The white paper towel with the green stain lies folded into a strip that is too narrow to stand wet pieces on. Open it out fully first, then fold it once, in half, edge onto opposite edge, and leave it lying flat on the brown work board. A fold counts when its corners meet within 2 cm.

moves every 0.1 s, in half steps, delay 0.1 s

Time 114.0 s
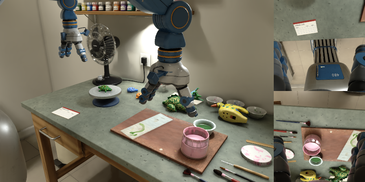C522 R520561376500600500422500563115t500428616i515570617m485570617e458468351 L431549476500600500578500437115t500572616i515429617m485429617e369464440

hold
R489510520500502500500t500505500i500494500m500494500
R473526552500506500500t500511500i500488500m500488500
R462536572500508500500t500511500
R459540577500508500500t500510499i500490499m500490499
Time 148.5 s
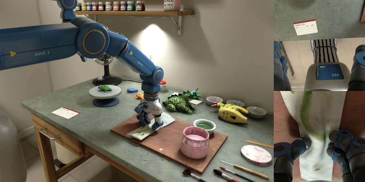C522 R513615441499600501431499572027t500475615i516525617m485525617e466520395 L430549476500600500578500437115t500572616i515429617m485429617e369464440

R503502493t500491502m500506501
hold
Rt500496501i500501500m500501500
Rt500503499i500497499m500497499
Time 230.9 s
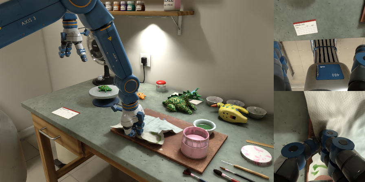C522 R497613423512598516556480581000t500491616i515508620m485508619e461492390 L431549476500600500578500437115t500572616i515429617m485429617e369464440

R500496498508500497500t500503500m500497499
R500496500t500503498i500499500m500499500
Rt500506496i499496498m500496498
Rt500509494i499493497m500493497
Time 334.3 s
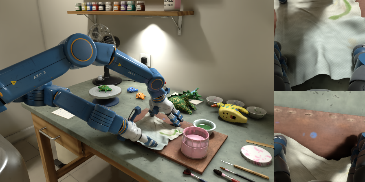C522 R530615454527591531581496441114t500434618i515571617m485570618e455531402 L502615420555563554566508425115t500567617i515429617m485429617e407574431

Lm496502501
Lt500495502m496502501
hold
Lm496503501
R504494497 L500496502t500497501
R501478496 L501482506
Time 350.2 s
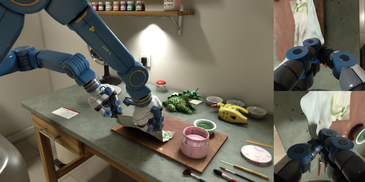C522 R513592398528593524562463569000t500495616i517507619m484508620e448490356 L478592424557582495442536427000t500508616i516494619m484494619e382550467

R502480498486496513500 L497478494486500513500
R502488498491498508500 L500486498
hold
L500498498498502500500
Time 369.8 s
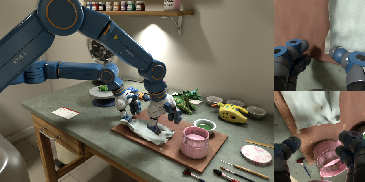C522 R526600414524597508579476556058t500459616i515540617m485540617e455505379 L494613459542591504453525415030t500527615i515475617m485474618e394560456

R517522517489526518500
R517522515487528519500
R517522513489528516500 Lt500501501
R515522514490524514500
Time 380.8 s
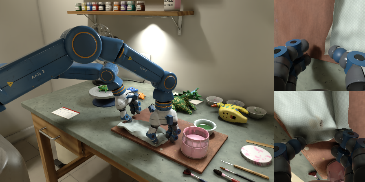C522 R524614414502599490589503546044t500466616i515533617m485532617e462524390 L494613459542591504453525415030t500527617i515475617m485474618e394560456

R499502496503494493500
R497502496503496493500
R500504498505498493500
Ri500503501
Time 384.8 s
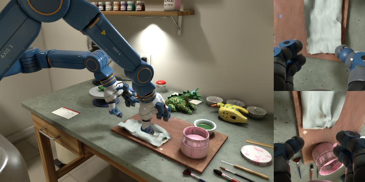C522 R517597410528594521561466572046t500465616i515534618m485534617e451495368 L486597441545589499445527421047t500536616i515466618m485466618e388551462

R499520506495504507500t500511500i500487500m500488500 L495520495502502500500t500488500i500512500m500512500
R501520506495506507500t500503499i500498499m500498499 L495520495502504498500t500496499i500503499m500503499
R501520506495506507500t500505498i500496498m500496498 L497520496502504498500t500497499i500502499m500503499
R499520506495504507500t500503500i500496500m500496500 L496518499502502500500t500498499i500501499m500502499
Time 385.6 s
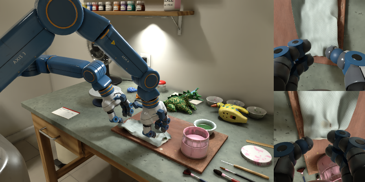C522 R517606413519597513569477569019t500479615i515521617m485521617e455503376 L485606440547588501443531424020t500521615i515478617m485479617e386555464

R501520504t500503499i500498499m500498499 L498520498t500501500i500500501m500499500
R500524500t500499501i500500501m500499501 L500522498t500498499i500501500m500502499
R500524498t500501500i500499500m500499500 L500522500t500496498i500503499m500504499
R500520500t500502499i500497499m500498499 L498520500t500494497i500505498m500505498
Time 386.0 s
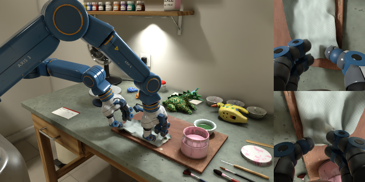C522 R517611414516598511570480569017t500480615i515520617m485520617e457507379 L485611439547588500442531425019t500521615i515478617m485480617e386557464

R500514500498500502500t500499501i500500501m500500501 L498516500498500500500
R500510498497500505500t500497501i500501501m500501501 L500512500496500503500t500504502i500499501m500497501
R500508500493500507500t500497501i500502501 L502508502493500505500t500506503
R500504502491500508500t500496501i500503500m500503500 L502502500489500508500t500508503i500495502m500493502
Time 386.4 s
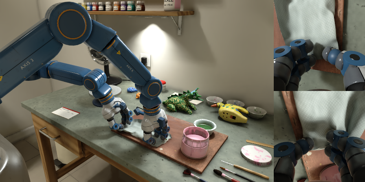C522 R517614414514599510570483569017t500480615i515520618m485520618e458509380 L484614440546589499442529424013t500518613i515481616m485483616e386559464

R503504504491498508500t500495501i500503500 L502502502489500508500t500508502
R503504504493498507500t500494501 L503502504491502508500t500509502i500496501
R503504504497498505500t500492501i500504500m500504500 L503504504493502505500t500510502i500496500m500496500
R502502502498496502500i500503500m500502500 L502504502495500505500t500510502m500497500
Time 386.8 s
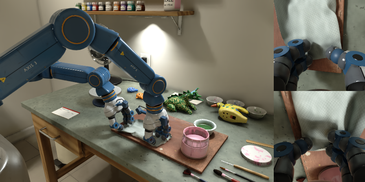C522 R518614415509600504570491570022t500477615i515522618m485522617e459513383 L485614441541591492440520423023t500523615i515477617m485477617e387560463

R503502504t500489501i500505500m500505500 L502504502t500513502i500495500m500495500
R503504504498498500500t500491501i500503500m500503500 L502504502498500502500i500497500m500497500
Rt500488501i500505500m500505500 L502504502496502503500t500514502i500495500m500495500
R500502502498498502500t500490501 L502506502t500512501
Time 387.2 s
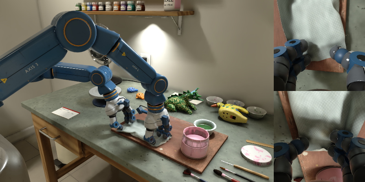C522 R519614416508600503569492572032t500471615i515526617m485526617e460514384 L486614441539591489440517422033t500529615i515473617m485473617e389560462

R502502502t500488501i500506500m500505500 L502506502498500502500t500514501i500494500m500494500
R503504504m500504500 L502506502498500502500i500496500m500496500
R503504504498498500500t500490500i500506500m500505500 L502506502498500502500t500514501i500495500m500495500
R500504502i500504500m500504500 L502508502498500502500i500496500m500496500
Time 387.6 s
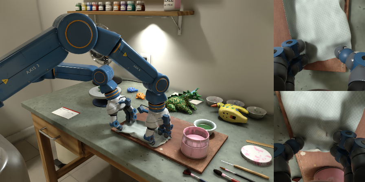C522 R520614417507600503569493573045t500463615i515531617m485531617e461516384 L487614442538592487439514422046t500537615i515468617m485468617e390561461

R500506500496498503500 L502508500497500505500
R500506498493500507500i500499500m500499500 L500510498495502507500
Rt500503500i500496499m500496499 L500510498497502505500t500500501i500502500m500502500
R500502498t500508500i500494499m500494499 L500506498t500493499i500505499m500505499
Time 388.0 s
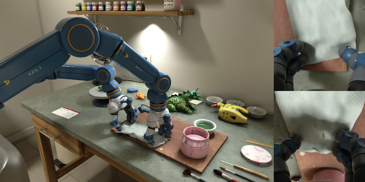C522 R520615417504600499568498573052t500458615i515533617m485533617e461518386 L487614443535592483438509422055t500543616i515465617m485465617e391561459

R500492498502500498500t500510499i500493498m500493498 L500498498502500498500t500490498i500508498m500507498
R500482500 L500486500504500497500m500506499e495498505
R500472500503500495500i500496499m500496499 L500472500506500497500t500493499i500505499
R498468500505500495500t500498501i500507501m500507501 L498468498505500495500t500501501i500494501m500494501
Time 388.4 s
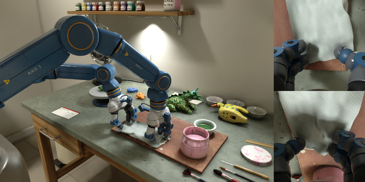C522 R520612417504600500568497573037t500467615i515527616m485527616e461517385 L487612443535592484438510422040t500534614i515472616m485471616e391561459

R500478498m500508502 L498478498t500503502
hold
R500500500i500504501 L502500500502500500500i500496501
hold
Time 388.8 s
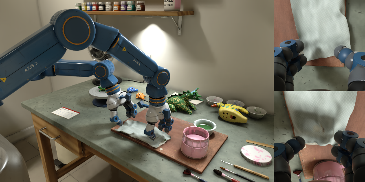C522 R520609417506600502568495573045t500465616i515533617m485533617e459513384 L487609443537592486439513422047t500536616i515466617m485466617e390559460

hold
R501506494500498500500 L499506496498496500500m500500501
R502516489498494502500 L501516494496494503500
R502518489496494503500 L501520492498494502500
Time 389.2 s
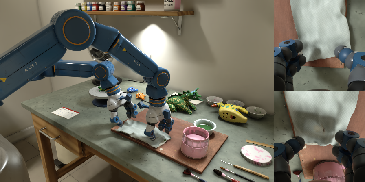C522 R520610416506600501567495574047t500465616i515534617m485534618e460513383 L487610442537592486440512421049t500536616i515465617m485465617e390559460

R501516492498494502500 L501516492498496500500
R499514494 L499514494498498500500
R499512496 L500512498
R500510500 L502508500
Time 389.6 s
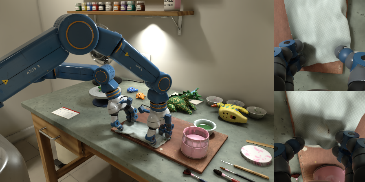C522 R520614415505600501565497576047t500464616i515534617m485534618e461516383 L487613441536592486442511419048t500536616i515465617m485465618e391561459

R502506502 L500506502
R505504503 L503506506
R507504507 L506506509t500499500
R510504510 L508506513
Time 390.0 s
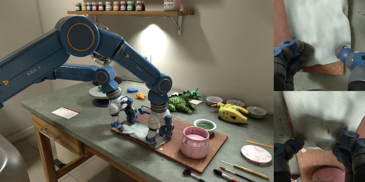C522 R520615415504600500565497576048t500463616i515534617m485534618e462517384 L488614441536592486442510419049t500537616i515465617m485465618e391561459

R512504512 L509506515
R512504512t500502500 L509506515
R512504510 L511506514t500498500
R512504512t500503500 L511506514
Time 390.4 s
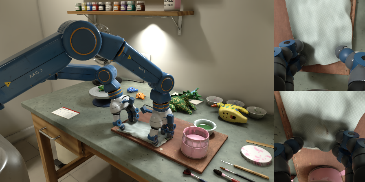C522 R523615417504600500565497576049t500463616i515534617m485534618e463520385 L489614444536592485442510419049t500537616i515465617m485465618e393561457

R512504512 L509506515
R512504510 L509506515t500498500
R512504508t500504500 L508506513
R509502506 L505504507t500498500
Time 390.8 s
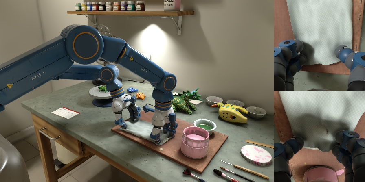C522 R525615419504600500565497576048t500463616i515534617m485534618e464523386 L491614447536592485442510419049t500537616i515465617m485465618e394561455

R505498505 L503502506
R503492504 L503494504t500498500
R500482502500500498500 L500484502e502500500
R498472498t500499500 L498474498t500499500e497494505
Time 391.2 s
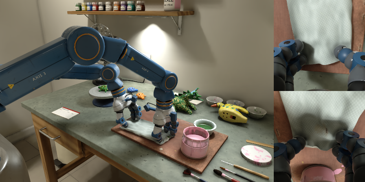C522 R526614420504600500565497576045t500466616i515534617m485534618e464523386 L492613448536592486442510419047t500535616i515465617m485465618e395561455

R493468495502500498500t500498500 L493468497t500501500
R486466490509500492500 L489462494503498495500
R482454489519498484500e472416467 L484450491506498491500
R472454483523498480500e467412455 L477450488508498488500e466474535
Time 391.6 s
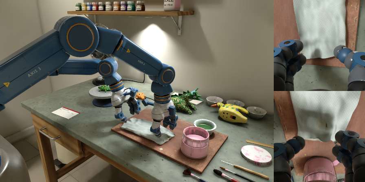C522 R524606419509599505564490576047t500465616i515534617m485534618e461517384 L490606447538592488443513419047t500535616i515465617m485465618e393558457

R470454483522498478500 L475448488510498488500e467476532
R469456483523498480500 L475452488508498490500
R471456485521498482500 L479452487506498491500
R482472489512498490500 L486470492505500493500
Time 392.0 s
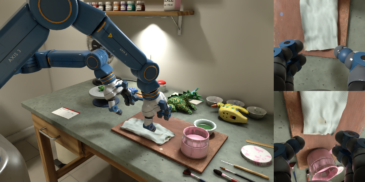C522 R518596416525594522560467573047t500464616i515534617m485534618e453499372 L485595444546589495446524419048t500536616i515465617m485465618e386552464

L495490497
R500502500500500500500
hold
hold
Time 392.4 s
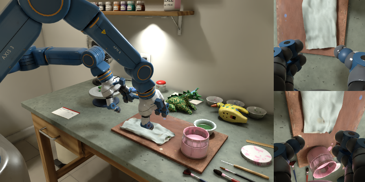C522 R516594415527593526558463572047t500464616i515534617m485534618e451495368 L484592444548588496446526420048t500536616i515465617m485465618e383549466

hold
hold
R502500502 L500500502
hold
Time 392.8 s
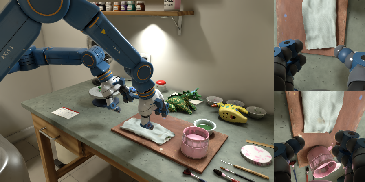C522 R516594415527593526558463572047t500464616i515534617m485534618e451495368 L484592444548588496446526420048t500536616i515465617m485465618e383549466

hold
L500500500
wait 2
R495518517492500510500t500501500i500499500 L471490497504500499500
R490538534481500518500 L442482496509498496500
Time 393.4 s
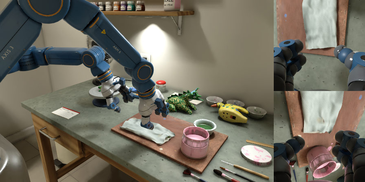C522 R516595415527593525558464573047t500464616i515534617m485534618e451495368 L484592444548588496446526420048t500536616i515465617m485465618e383549466

R487546543477500520500 L433480498511498496500e445476534
R489544541478500522500 L432482494509500496500e448480530
R491544538480498522500 L433480492510500498500e450478525
R490544536481498520500 L436482493510498498500
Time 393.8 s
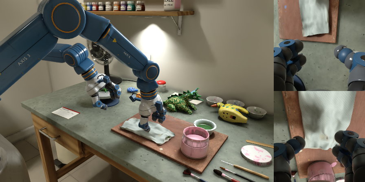C522 R514605424510599509562487577046t500465616i515533617m485534618e454506382 L469588443551586503448534422048t500536616i515465617m485465618e372544473

R492540524488500512500 L446486496508498499500
R496536509 L460492495506500499500
R498528498 L469494496504500499500
R500520498 L469496496504500499500
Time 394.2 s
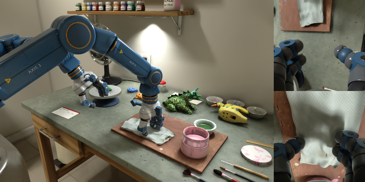C522 R513613429503600501563497578046t500465616i515533617m485534618e458517390 L458585442552585509449540424048t500536616i515465617m485465618e364539476

R500510500 L467496496504500499500
L471496497504500499500
R500492500 L484498499
R498478502t500499500
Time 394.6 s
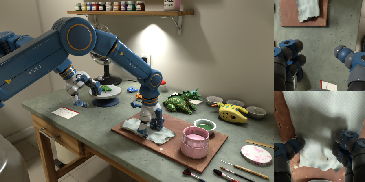C522 R513614428503600501563497578045t500465616i515533617m485534618e458518390 L452585441553584511449542425048t500536616i515465617m485465618e359537477

R493470505
R482472513 L498498498
R463484529
R449496544
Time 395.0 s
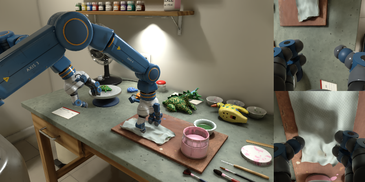C522 R510609431503600502563497578046t500465616i515533617m485534618e456515390 L452585441553584511449542425048t500536616i515465617m485465618e358536478

R458506536 L500500500
R475512521
R489520508
R496524503
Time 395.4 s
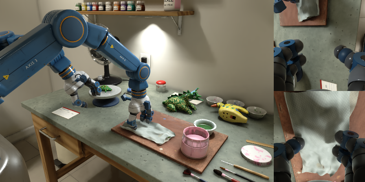C522 R502611438503600502563497578046t500465616i515533617m485534618e452514394 L452585441553584511449542425048t500536616i515465617m485465618e358536478

R500520500
R500514500
R500508498
R500502498t500501500
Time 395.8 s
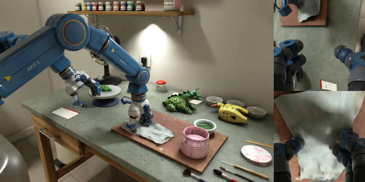C522 R502615438503600502563497578046t500465616i515533617m485534618e453516395 L452585441553584511449542425048t500536616i515465617m485465618e358536478

R500490500
R500474498
R499458494
R496452491
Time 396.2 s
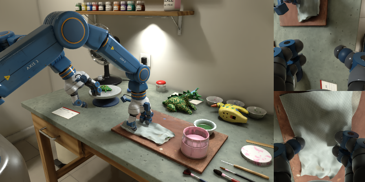C522 R502611438503600502563497578046t500465616i515533617m485534618e452514395 L452585441553584511449542425048t500536616i515465617m485465618e358536478

R497468492
hold
hold
hold
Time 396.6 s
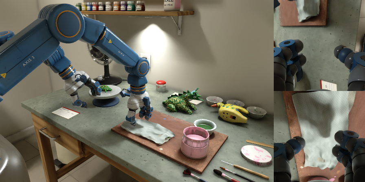C522 R502606436503600502563497578046t500465616i515533617m485534618e451510392 L452585441553584511449542425048t500536616i515465617m485465618e358536478

R500498500
hold
hold
L498498498
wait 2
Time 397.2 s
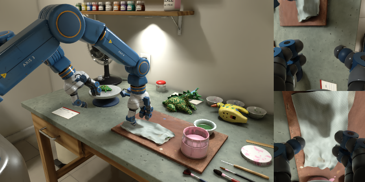C522 R502606436503600502563497578046t500465616i515533617m485534618e451510392 L451584441553584511449542425048t500536616i515465617m485465618e358536478

hold
R492488481508500490500
R483478462519500480500
R477470453524502475500
R478472455524502475500
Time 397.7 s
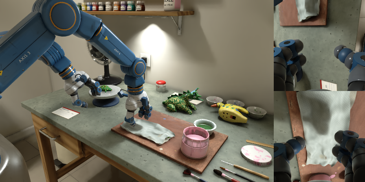C522 R500604433510599508562487577046t500465616i515533617m485534618e448503387 L452585441553584511449542425048t500536616i515465617m485465618e358536478

R478474459524502477500
R478476459522502478500
R480474455522502476500
R480474457524500475500
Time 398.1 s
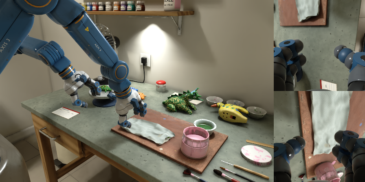C522 R495598423528592526559462572046t500465616i515533617m485534618e441490374 L451585441553584511449542425048t500536616i515465617m485465618e358536478

R480476457524500477500
R481478461521502480500
R487484476512502488500
R497494492505500495500
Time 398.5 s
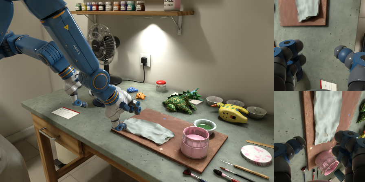C522 R491593414543580541551441562046t500465616i515533617m485534618e436484363 L451584441553584511449542425048t500536616i515465617m485465618e358536478

hold
hold
R517508503496496511500t500502500i500497500m500497500 L523510502494500501500t500497500i500503500m500504500e516520499
R538514505492494522500t500508500i500492500m500491500 L546522506486502503500t500492500i500509500m500509500e532538496
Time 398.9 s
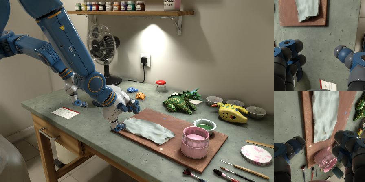C522 R491592413545578543549438561046t500465616i515533617m485534618e435484362 L451585441553584511449542425048t500536616i515465617m485465618e358536478

R551516503490494524500t500512500i500488500m500488500 L556528506483504505500t500488500i500512500m500513500e535538494
R547514502492492524500t500512500i500488500m500487500 L552526505483506505500t500488500i500512500m500513500e533534492
R543512502494492523500t500502499i500498499m500497499 L549524503484504503500t500496500i500503500m500503499e535536490
R547514504494492525500t500501500i500498500m500498500 L552526505484504503500t500496498i500504498m500505498e536540487
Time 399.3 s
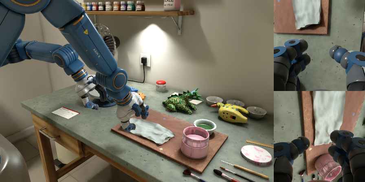C522 R500595414529587539555451567028t500474616i515525618m485525618e448490355 L462590442550587500446531422029t500526616i515474618m485475618e365544476

R548516506493492528500t500502500i500498500m500498500 L556528504482504503500t500497500i500504500m500505500
R546516506492492526500t500504499i500496499m500496499 L555528502482504503500t500498499i500502499m500502499
R535516504496494521500t500502500i500497500m500496500 L552526495488504500500t500501500i500500501m500500501
R529518501499496518500i500499500m500498500 L549524489497504496500t500496500i500504500m500504500
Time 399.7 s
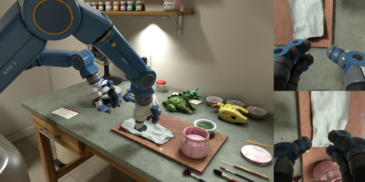C522 R510599415509593535559467573023t500477616i515522617m485522618e461502352 L474596443547587487443519420021t500522615i515478617m485479618e374552472

R524520500501498514500t500502499i500498499m500497499 L548524483503504495500t500499500i500501500m500502500
R522520500501498514500t500502501i500498500m500498500 L549522479505504495500t500501501m500501500e539520470
R521520502501498514500t500501499i500498499m500498499e523538514 L549522477503504493500t500497501i500504500m500502500
R520520500500498512500t500499500i500500501m500500501 L548524475503502493500t500498499i500502499m500503499
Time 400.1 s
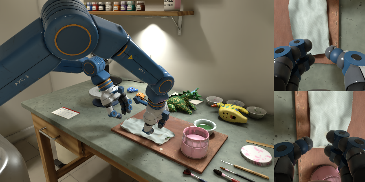C522 R516603415496594535561474575018t500479615i515520617m485519617e468511354 L485602440549586485441520422019t500521615i515480617m485481618e384557466

R521520502500498512500t500501500i500499500m500499500 L549524477503502493500t500499500i500501500m500501500
R520520500501498514500t500503499i500498499m500497499 L547522477503504495500t500498499i500501499m500502499
R514524499t500499501i500499500m500499500 L534518484503502495500t500496499i500503499m500503499
R506530499501500504500t500499500m500499500 L513512492t500499500i500502500m500501500
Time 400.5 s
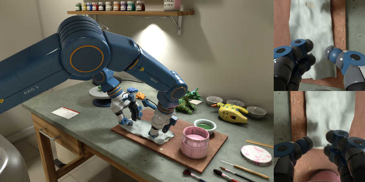C522 R521607416486593535562481576017t500479615i515519617m485518617e473520357 L496607435552584485439524424015t500520615i515481617m485482617e392560458

R498528500t500502499i500498499m500498499 L500508498t500499499m500502499
R498524500t500500501i500501500m500501500 L500508500500500500500t500501501i500499501m500499501
R502516498t500502499i500499499m500498499 L500510500i500500501
R505506495t500503499i500497499m500497499 L500510500
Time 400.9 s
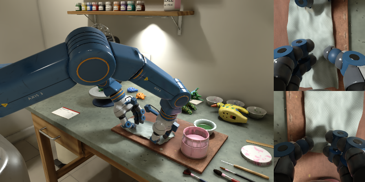C522 R521614416484592535563482576015t500480615i515518617m485517617e475525358 L498610434553584486440526424012t500518615i515483617m485484617e393561456

R507504493t500504498m500496498 L500512500
R507502493 L500514500
R505502495 L500512500
Rt500498502i500501501m500501501 L498512500
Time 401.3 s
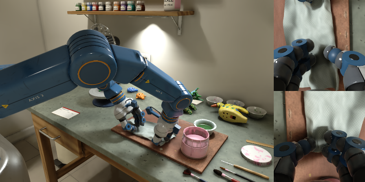C522 R523615415484592535563482576009t500484613i515516616m485514616e476526357 L498612434553584486440525425013t500519616i515483618m485483618e393563456

R500502500t500497502 L492508503
L485504509e484508515
L480502514e479508520
L480502514
